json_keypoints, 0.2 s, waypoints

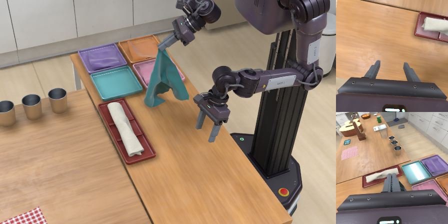R 431 -75 294, 77 -17 -61, -25 -97 -5, 2. L 411 245 145, 27 7 -96, 10 -99 -4, 66. Base. Camera 1067 1300 1339, -33 -67 -67, -91 42 3
{"right": {"points": [338.7, -54.5, 367.7, 434.1, -64.9, 294.9, 428.6, -85.8, 293.9]}, "left": {"points": [378.1, 236.6, 259.7, 415.6, 202.2, 142.9, 406.6, 287.7, 146.4]}, "base": [0.0, 0.0, 0.000]}

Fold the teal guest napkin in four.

{"right": {"points": [336.6, -53.2, 377.9, 437.0, -64.5, 312.3, 433.6, -84.1, 313.5]}, "left": {"points": [378.2, 236.8, 259.7, 415.6, 202.3, 142.8, 406.6, 287.8, 146.3]}, "base": [-0.1, 0.0, 0.000]}
